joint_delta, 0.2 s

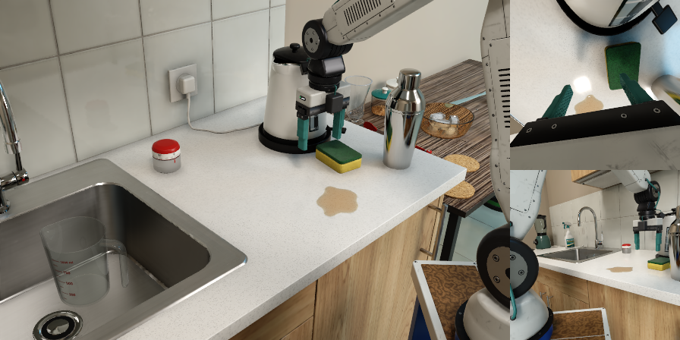R joints 57 15 110 0 55 -4, 523 -472 989, 0 0 -100, -80 -60 0, 87. Camera 630 625 1533, 3 -87 -50, -100 -4 1

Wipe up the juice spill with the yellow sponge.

R545508488495507484500
